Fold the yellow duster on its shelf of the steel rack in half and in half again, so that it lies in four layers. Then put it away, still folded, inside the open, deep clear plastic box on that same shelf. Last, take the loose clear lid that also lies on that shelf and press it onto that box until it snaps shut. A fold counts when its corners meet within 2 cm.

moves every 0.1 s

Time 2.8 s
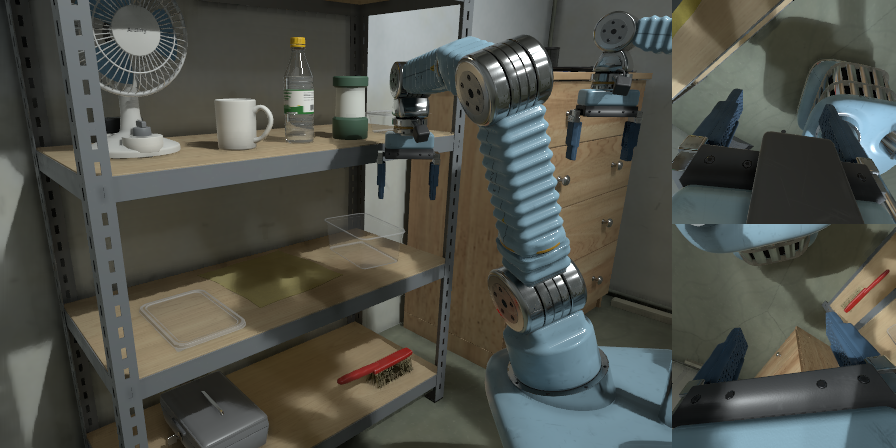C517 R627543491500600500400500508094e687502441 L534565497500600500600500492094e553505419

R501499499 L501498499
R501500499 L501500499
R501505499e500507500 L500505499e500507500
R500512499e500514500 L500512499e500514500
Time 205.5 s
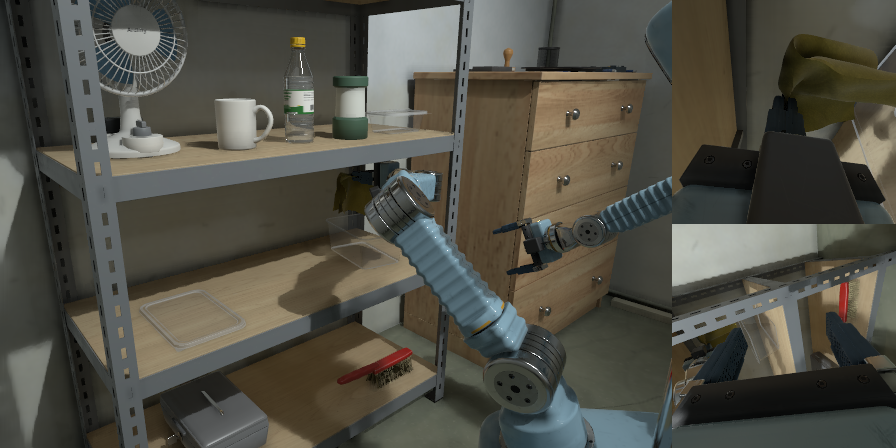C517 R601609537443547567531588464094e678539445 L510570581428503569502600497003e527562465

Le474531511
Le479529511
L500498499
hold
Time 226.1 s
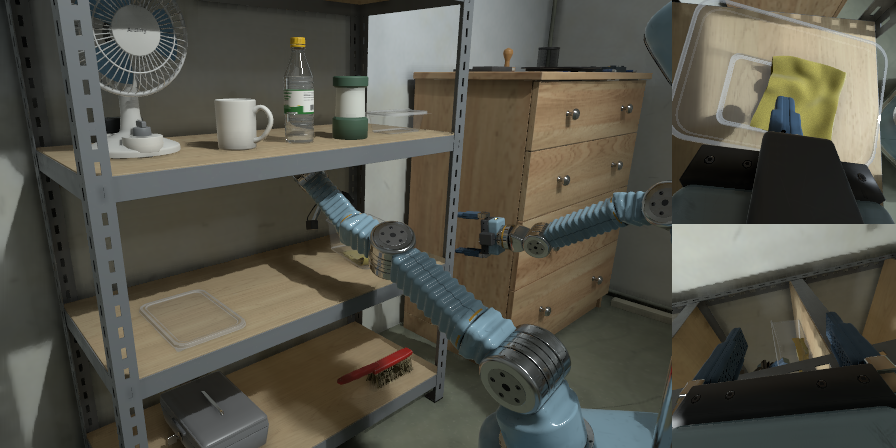C517 R584611584424512564509599492094e671567489 L513609574554576535554500416000e528592494

hold
L502500493497501505500
L505504487494502510500
L506507481493502514500
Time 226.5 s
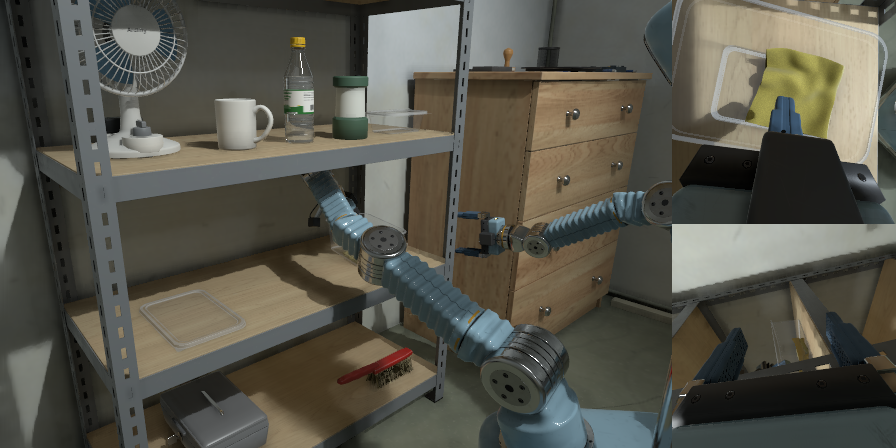C517 R584611584424512564509599492094e671567489 L514611571547583530552501415000e522593490

L507508479492503516500
L506509478490503518500
L505509480489503519500
L503509483488502519500
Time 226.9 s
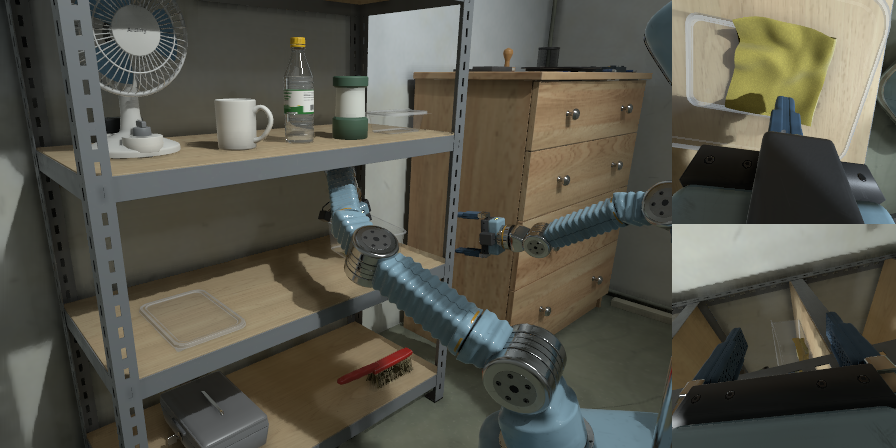C517 R584611584424512564509599492094e671567489 L516615563525595516549502413000e516590481

L500509486489500518500e507483499
L500509489490500515500e509483499
L500508492493500511500
L501507495496500507500
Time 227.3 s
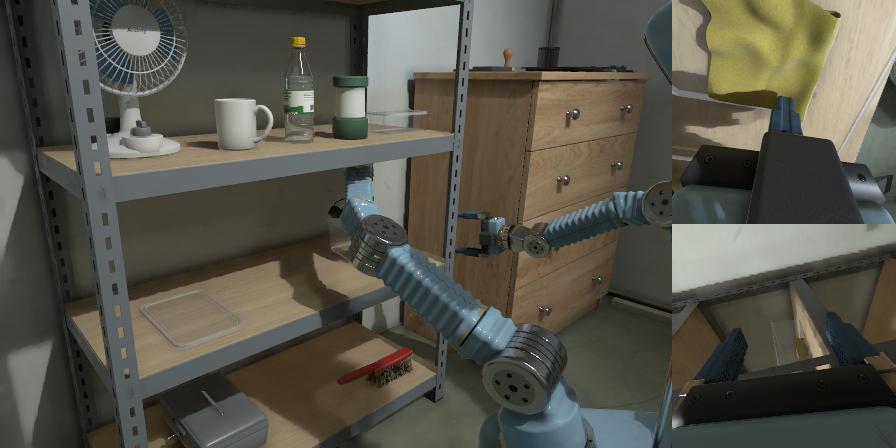C517 R584611584424512564509599492094e671567490 L516620559506600504549500413000e518584480

L502505495498500503500
L502504495
L502501497
L501499498
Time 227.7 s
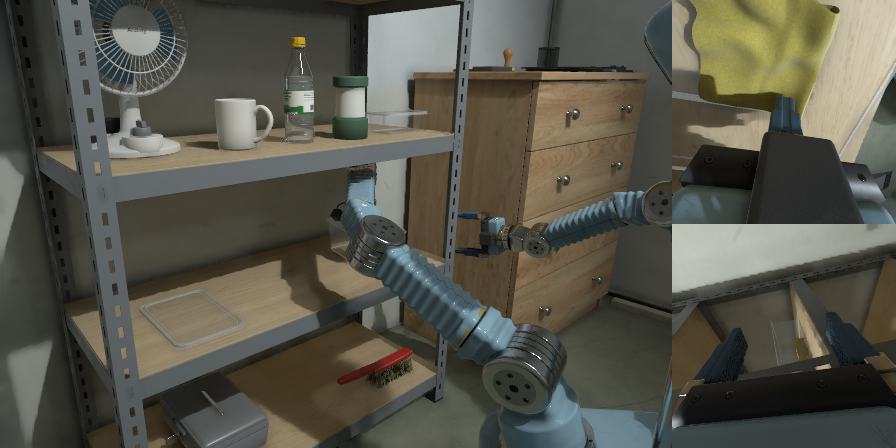C517 R584611584424512564509599492094e671567489 L517621557505600502549500413000e518584479

L501498499
hold
hold
L501499498
L502499496
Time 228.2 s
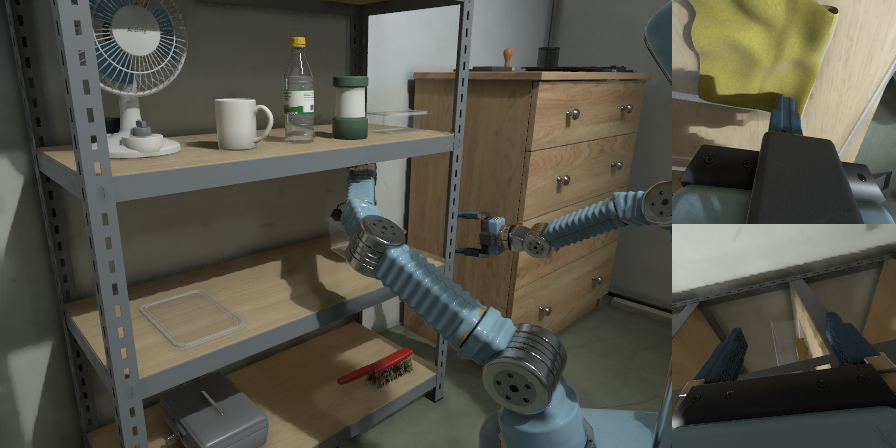C517 R584611584424512564509599492094e671567489 L517622557505600502549500413000e517584479

L503499495
L503499496
L502498497
hold
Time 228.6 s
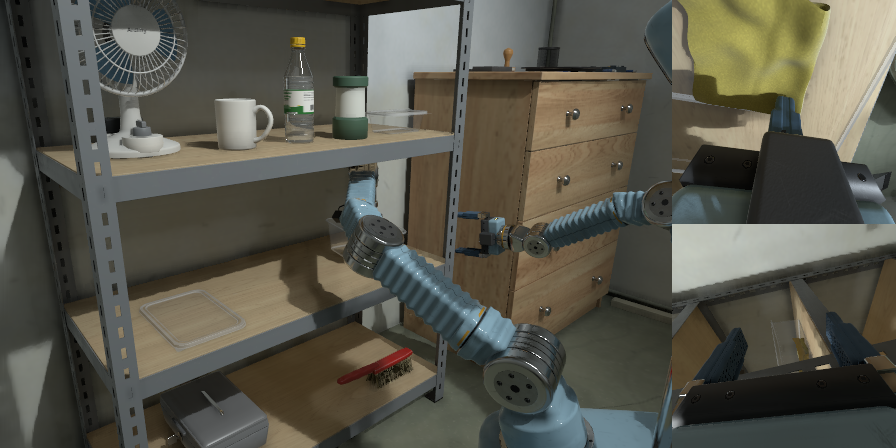C517 R584611584424512564509599492094e671567490 L518622556505600503549500413000e516584477

hold
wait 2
L500493500501500499500
L500487500502500497500
L501484503505500493500
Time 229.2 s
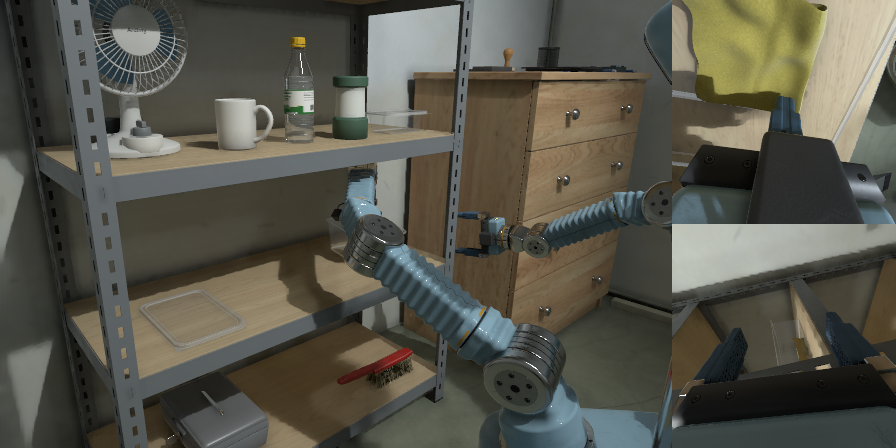C517 R584611584424512564509599492094e671567489 L518620556507600504548500413000e517583477

L501486506507500489500
L500489509509500486500
L500489510510500485500
L499489512510499484500
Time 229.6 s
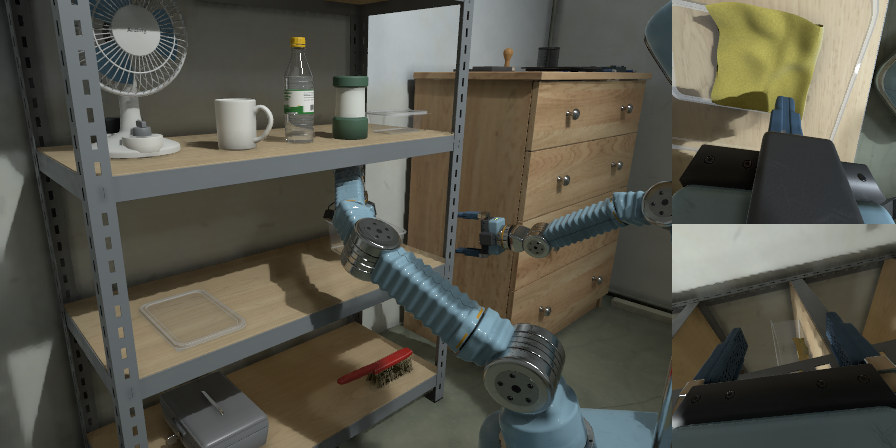C517 R584611584424512564509599492094e671567489 L518615559524596515549501413000e515585476

L499488514510498484500
L498489516510496484500
L497489518510494485500
L496489519509492485500
